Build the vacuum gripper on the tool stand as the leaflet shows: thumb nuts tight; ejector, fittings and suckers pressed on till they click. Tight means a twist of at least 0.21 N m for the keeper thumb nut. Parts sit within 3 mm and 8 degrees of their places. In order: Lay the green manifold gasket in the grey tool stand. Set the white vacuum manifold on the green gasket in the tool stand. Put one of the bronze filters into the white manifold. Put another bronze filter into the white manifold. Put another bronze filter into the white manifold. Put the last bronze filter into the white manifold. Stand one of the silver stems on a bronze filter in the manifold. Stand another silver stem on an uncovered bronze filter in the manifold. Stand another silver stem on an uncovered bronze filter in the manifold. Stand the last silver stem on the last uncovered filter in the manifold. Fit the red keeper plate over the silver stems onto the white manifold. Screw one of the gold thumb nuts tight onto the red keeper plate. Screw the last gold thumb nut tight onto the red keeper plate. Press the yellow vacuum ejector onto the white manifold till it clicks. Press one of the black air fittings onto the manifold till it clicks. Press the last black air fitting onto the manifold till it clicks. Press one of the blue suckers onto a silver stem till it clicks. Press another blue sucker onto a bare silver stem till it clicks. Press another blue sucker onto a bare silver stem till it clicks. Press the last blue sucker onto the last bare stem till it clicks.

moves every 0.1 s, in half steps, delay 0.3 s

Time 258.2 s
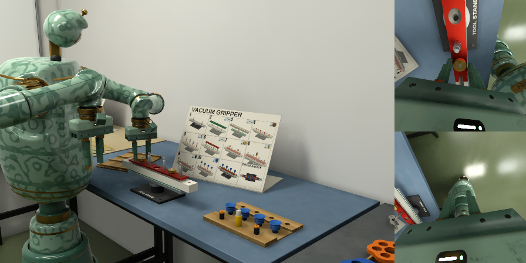C513 R427592548500600500429500429028e375548499 L447619646500600500413500451037e453577718

L499498502500396500500
L499498502500396500500
L498498499500396500500
L498500499500396500500e505476497
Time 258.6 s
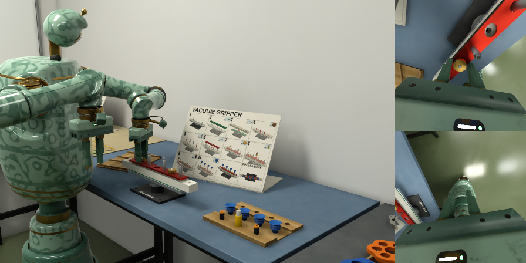C513 R427592548500600500429500429028e375548499 L447619646500600500475500403037e454570719

L500500500500396500500
L500498500502396501500
L500498500502396501500e506474496
L498500499501396498500
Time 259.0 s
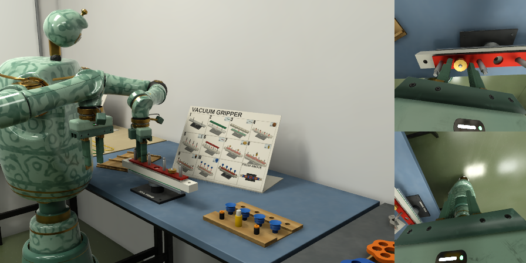C513 R427592548500600500429500429028e375548499 L447619646500600500552500415037e456564719

L499500502501396498500
L499498502500396500500
L498498499500394500500
L498498499500396500500e502478494
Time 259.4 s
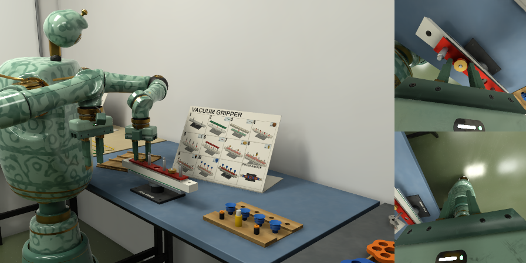C513 R427592548500600500429500429028e375548499 L447619646500600500598500478037e457558719

L500498500500396500500
L500500500500396500500
L500500500500396500500
L500498500500396500500
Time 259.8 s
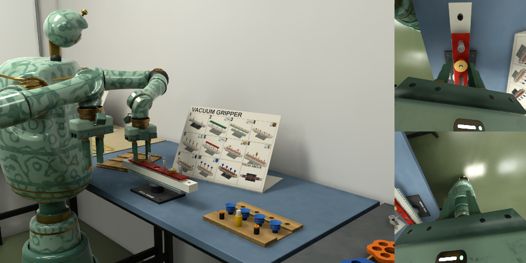C513 R427592548500600500429500429028e375548499 L447619646501600500588499547037e458551718

L500498500500396500500e500478494
L497500501500396500500
L497500501500396500500
L500498500500420500500
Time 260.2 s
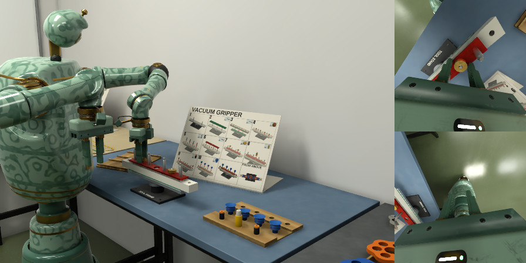C513 R427592548500600500429500429028e375548499 L447619646501600500518500598037e458545716

L500498500500462500500
hold
hold
L498500499500502500463
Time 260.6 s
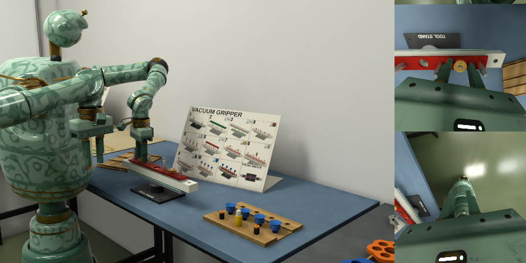C513 R427592548500600500429500429028e375548499 L447619647500600500448500585037e458540714

hold
hold
hold
hold
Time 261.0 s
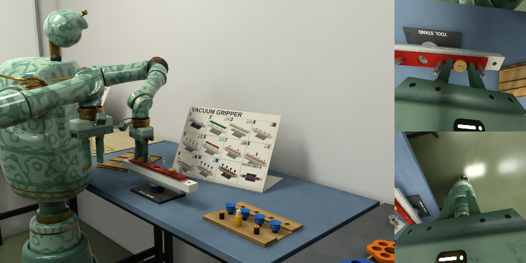C513 R427592548500600500429500429028e375548499 L447619647500600500445500583035e458539714

hold
L500498500499544502500
L500498500499588502500e501528511
L500500500500604500500
L500500500500604500500
L500500500500604500500
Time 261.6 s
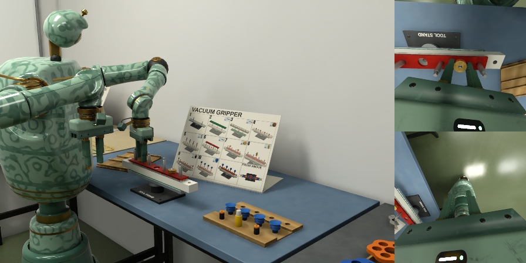C513 R427592548500600500429500429028e375548499 L447619647500600500457500590028e458540715

L500500500497604501500
L500500500499604502500e498534512
L500500500500606500500
L500500500498604499500
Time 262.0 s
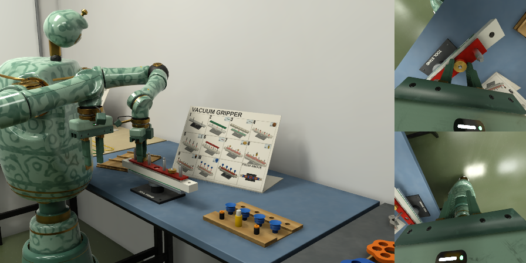C513 R427592548500600500429500429028e375548499 L447619647500600501534499594028e458546716

L500500500497604501500
L501500498499604502500
L501500498499604502500e496532505
L499500497497604501500
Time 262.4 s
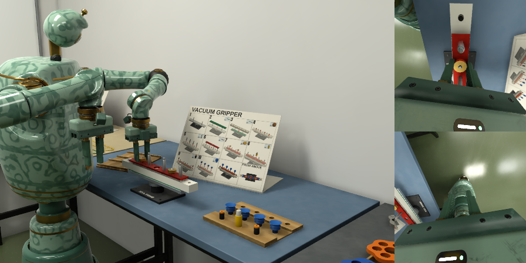C513 R427592548500600500429500429028e375548499 L447619647500600500591499541028e458553718

L499500497497604501500
L499500497499606502500
L499500497499604502500e495534503
L499500497499604502500
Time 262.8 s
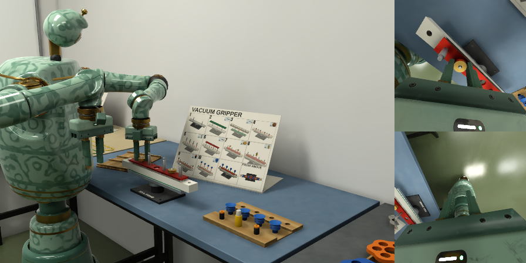C513 R427592548500600500429500429028e375548499 L447619647501600500593500463028e457559719

L499500497499604502500
L499500497499604502500
L498500499499604502500e492534498
L496500499499606502500
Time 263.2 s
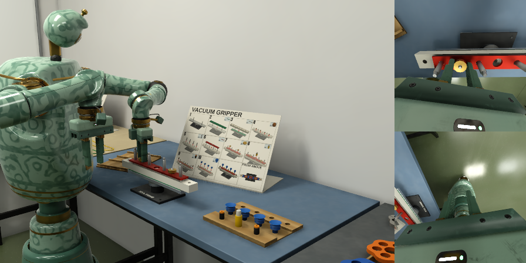C513 R427592548500600500429500429028e375548499 L447619647501600500538500407028e456565719

L496500499499606502500
L496500499499604502500
L496500499499604502500e489534496
L496500499499604502500
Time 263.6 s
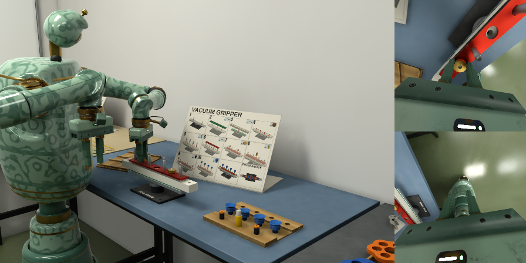C513 R427592548500600500429500429028e375548499 L447619646500600500459500409028e454572719

L496498499499604502500
L496498499499604504500e485536493
L496498499499604504500
L498500499499606502500
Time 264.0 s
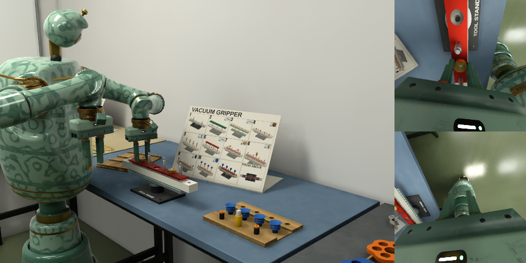C513 R427592548500600500429500429028e375548499 L447619646501600500406501466028e452578718

L498500499499598502500
L498500499499560502500
L498498499499520502500
hold
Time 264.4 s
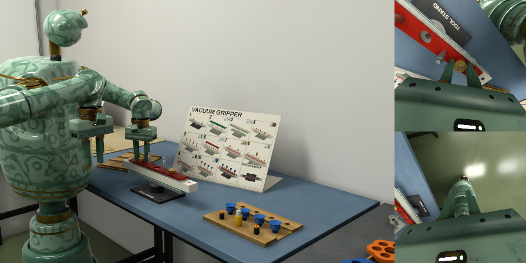C513 R427592548500600500429500429028e375548499 L447619646501600501410500544028e449585716

hold
L498500499499500502510
L500500500499492502509
L501500503500456500500e505492504
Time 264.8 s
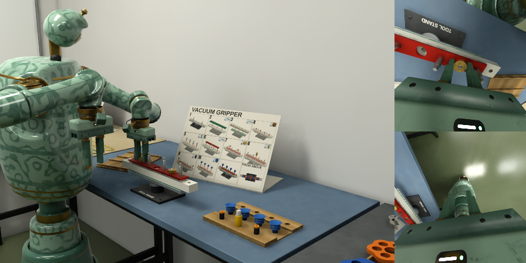C513 R427592548500600500429500429028e375548499 L447619646501600500425500566028e449587716

L499500502500416500500
L500498500500398500500e513472506
L500498500500396500500
L499500502501396498500
